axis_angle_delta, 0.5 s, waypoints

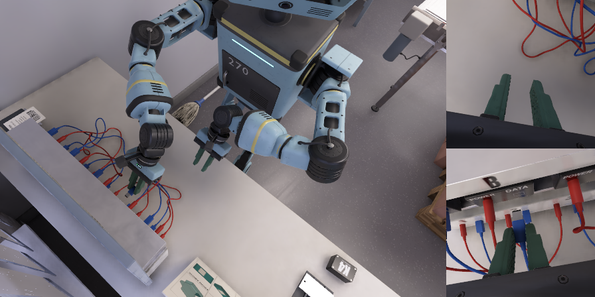R 660 -10 172, 51 0 -86, 0 -100 0, 15. L 452 80 146, 50 -1 -86, -1 -100 0, 27. Base. Camera 819 304 1008, -47 -21 -86, -62 77 15

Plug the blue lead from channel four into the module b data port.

right position: 0.4 -0.3 0.0; rotation: -0.57 0.56 0.60 0.2; gripper: 0.0
left position: 0.0 0.0 0.0
